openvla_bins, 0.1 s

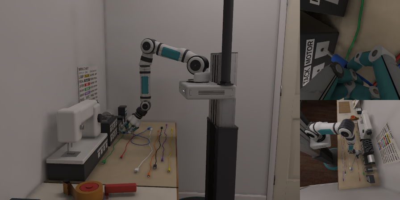R -176 237 1893, -58 79 18, 60 57 -56, 17, tips 0 20 120, 7 -3 132, -15 -14 91, -6 7 131, -27 -9 146. Base. Camera 561, 0 -99 -15

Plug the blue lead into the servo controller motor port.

127 128 128 128 128 128 31 128 128 128 128 128 128 128 128 128 128 128 128 128 128 128 128 128 128
